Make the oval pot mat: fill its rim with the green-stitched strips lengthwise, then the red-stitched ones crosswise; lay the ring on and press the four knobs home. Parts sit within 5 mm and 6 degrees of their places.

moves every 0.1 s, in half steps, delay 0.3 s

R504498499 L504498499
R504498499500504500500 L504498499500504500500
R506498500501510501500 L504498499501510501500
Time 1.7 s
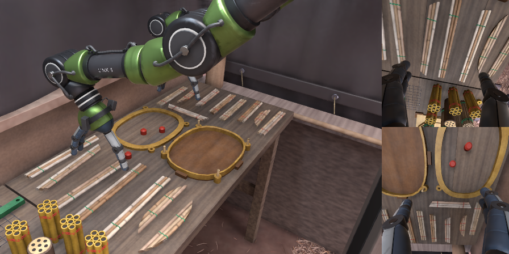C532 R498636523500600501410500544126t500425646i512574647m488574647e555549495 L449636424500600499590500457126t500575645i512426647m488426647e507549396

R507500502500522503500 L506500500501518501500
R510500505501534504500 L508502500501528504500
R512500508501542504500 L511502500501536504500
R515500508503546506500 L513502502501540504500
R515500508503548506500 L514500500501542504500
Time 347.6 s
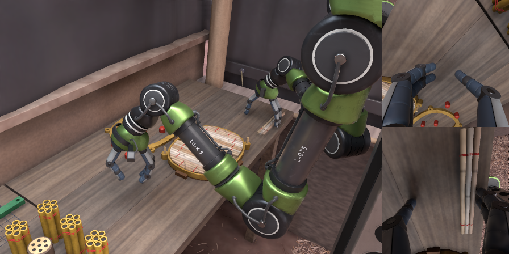C532 R581667540499600499581500441118t500433646i512567647m488569648e618632450 L470648421500600501400500492036t500527645i512474647m488474646e551635383

Rt500503499i500496499m500497499
Rt500503500i500498500m500499500
Rt500501500i500498500m500498500
hold
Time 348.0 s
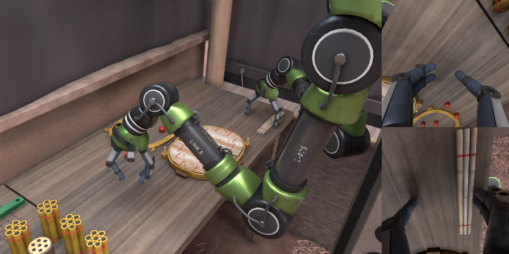C532 R581667540499600499581500441107t500438645i512562646m488562647e618632450 L470648421500600501400500492036t500527645i512474647m488474646e551635383

Rt500504500i500495500m500496500
Rt500505500i500494500m500490500
Ri500494500m500495500
Rt500505500i500494500m500495500
Rt500505500i500495500m500497500
Rt500501500i500499500m500499500
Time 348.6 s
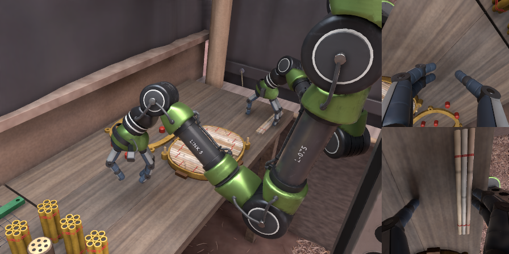C532 R581667540499600499581500441098t500441646i512557646m488556647e618632450 L470648421500600501400500492036t500527645i512474647m488474646e551635383

Rt500504500i500496500m500496500
Rt500502500i500499500m500499500
Rt500504500i500497500m500498500
Rt500503500i500496500m500497500
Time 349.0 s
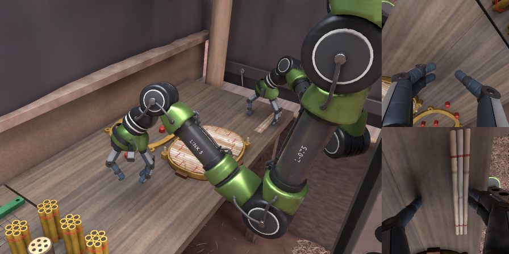C532 R581667540499600499581500441090t500445646i512553646m488553647e618632450 L470648421500600501400500492036t500527645i512474647m488474646e551635383

Rt500505500i500494500m500495500
Rt500505500i500494500m500495500
Rt500505500i500494500m500495500
Rt500505500m500495500
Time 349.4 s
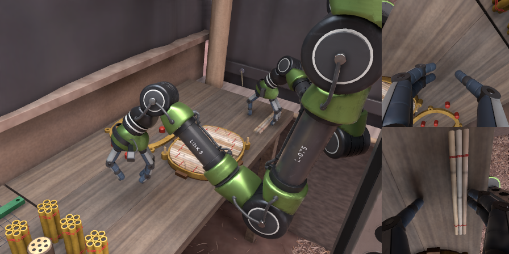C532 R581667540499600499581500441083t500449646i512549646m488550647e618632450 L470648421500600501400500492036t500527645i512474647m488474646e551635383

Rt500502500i500498500m500499500
Rt500505500i500496500m500496500
Rt500502500i500498500m500499500
Rt500505500i500496500m500496500
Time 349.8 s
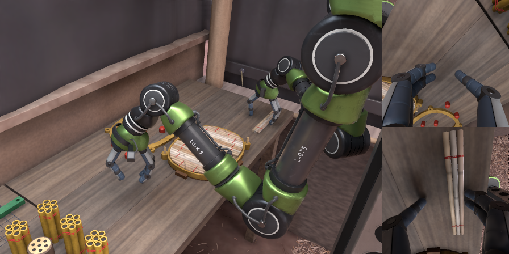C532 R581667540499600499581500441071t500455646i512543646m488544647e618632450 L470648421500600501400500492036t500527645i512474647m488474646e551635383

Rt500505500i500495500m500495500
Rt500505500
Rt500505500i500495500m500495500
Rt500504500i500496500m500495500
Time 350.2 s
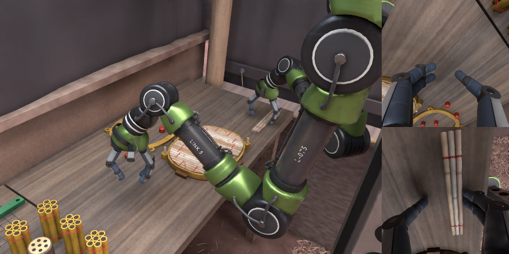C532 R581667540499600499581500441065t500459646i512540646m488542647e618632450 L470648421500600501400500492036t500527645i512474647m488474646e551635383

Rt500501500i500499500m500499500
Rt500505499i500497500m500497500
Rt500503500i500497500m500497500
Rt500505500i500495500m500495500
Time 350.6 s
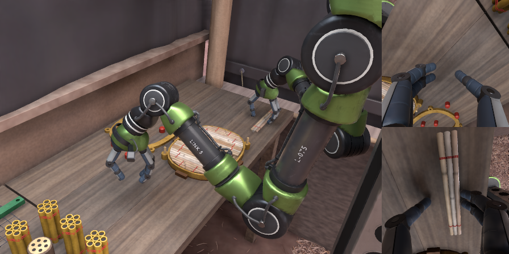C532 R581667540499600499581500441054t500465646i512535646m488536647e618632450 L470648421500600501400500492036t500527645i512474647m488474646e551635383

Rt500504500i500495500m500495500
Ri500495500m500495500
Rt500501500i500499500m500499500
Rt500505499i500497499m500496499
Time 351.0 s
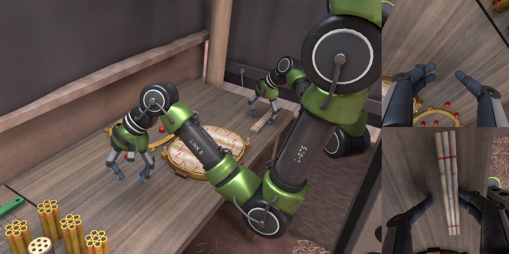C532 R581667540499600499581500441047t500469645i512532646m488533647e618632450 L470648421500600501400500492036t500527645i512474647m488474646e551635383

Rt500501500i500499500m500498500
Rt500504499i500496499m500496499
Rt500500501i500500501m500500501
Rt500503500i500498500m500498500
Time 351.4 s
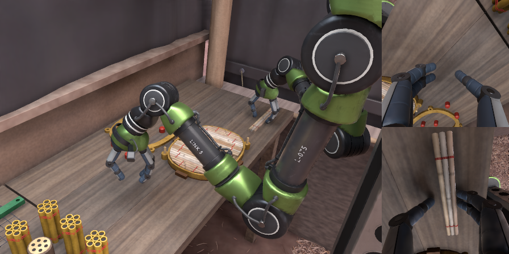C532 R581667540499600499581500441039t500472645i512528646m488529646e618632450 L470648421500600501400500492036t500527645i512474647m488474646e551635383

Rt500499501i500499501
hold
hold
hold
R504498496
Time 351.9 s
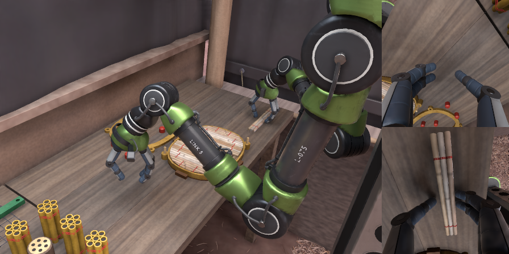C532 R581667540499600499581500441036t500473646i512526647m488526646e618632450 L470648421500600501400500492036t500527645i512474647m488474646e551635383

R506496495501496499500
R506498495
R504500496
hold
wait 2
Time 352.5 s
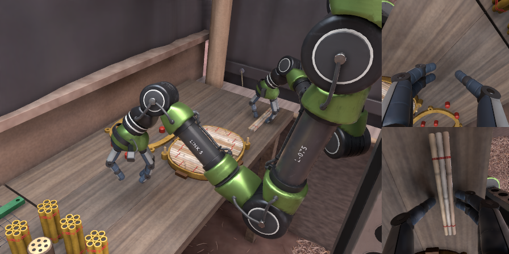C532 R581667540500600500582500442036t500473646i512526647m488526646e618632449 L470648421500600501400500492036t500527645i512474647m488474646e551635383

Rt500505500i500494500m500495500
hold
Rt500505500
Rt500502499i500498499m500499500
Rt500503499i500498499m500499500
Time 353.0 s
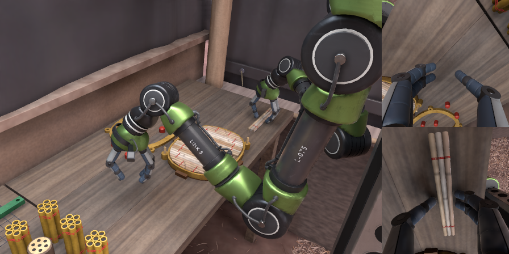C532 R581667540500600500582500443029t500476646i512522647m488523646e618632449 L470648421500600501400500492036t500527645i512474647m488474646e551635383

Rt500503499i500497499m500498500
hold
hold
hold
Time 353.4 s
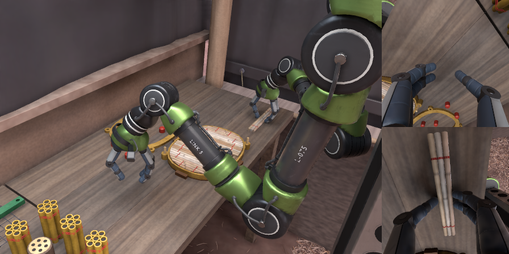C532 R581667540500600500582500443026t500478645i512521646m488521647e618632449 L470648421500600501400500492036t500527645i512474647m488474646e551635383

R500498500
R494492497
R487486495
R473482492
R461480490500498500500t500502500
R447484487i500499500
R438490484500496500500t500499501i500501501m500499500
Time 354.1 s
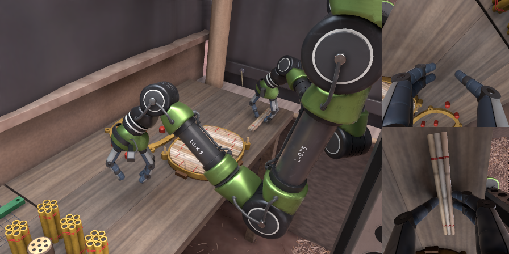C532 R580666539500600500582500443023t500480645i512519646m488520647e619632450 L470648421500600501400500492036t500527645i512474647m488474646e551635383

R433494484
R433496484499496501500
R435496484
R440498485
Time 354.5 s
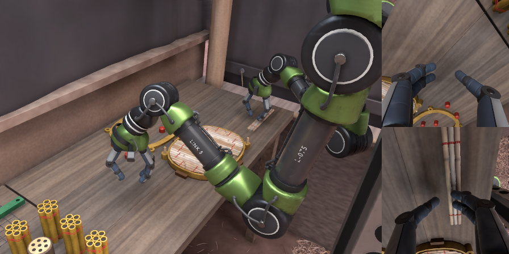C532 R571664537501600500583499444023t500480646i512519647m488520647e622633453 L470648421500600501400500492036t500527645i512474647m488474646e551635383

R450498487501498501500
R461500490501498501500
R476504495496498504500
R490512498493498507500
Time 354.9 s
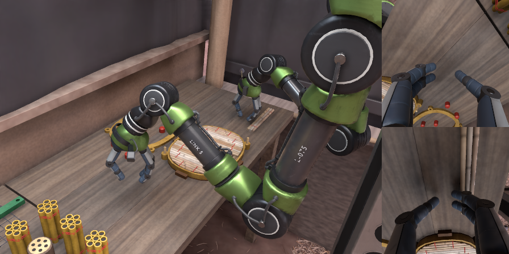C532 R561664535500600499583499445023t500480646i512520647m488519647e623634458 L470648421500600501400500492036t500527645i512474647m488474646e551635383

R497516500491500505500
R500516500
hold
hold
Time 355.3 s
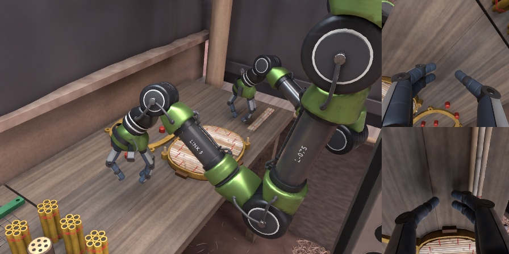C532 R558665534498600497584500446023t500480646i512520647m488519647e622634460 L470648421500600501400500492036t500527645i512474647m488474646e551635383

hold
R501500499
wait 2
R510492502t500493500i500506500m500507500
R523486504
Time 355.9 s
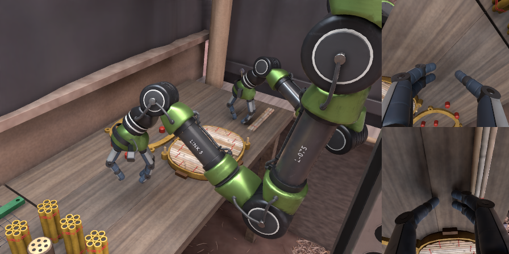C532 R558667534498600496584499445023t500480646i512520647m488519647e622634460 L470648421500600501400500492036t500527645i512474647m488474646e551635383

R545484507503500500500
R565486511504500499500
R579488514
R584492517503502497500
R579498517503502497500
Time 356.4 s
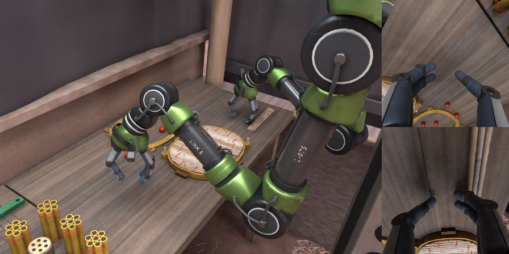C532 R561665535498600496584500446035t500473646i512525647m488526647e622634457 L470648421500600501400500492036t500527645i512474647m488474646e551635383

R572502515503502497500
R558506512
R542506507
R525506504501500499500
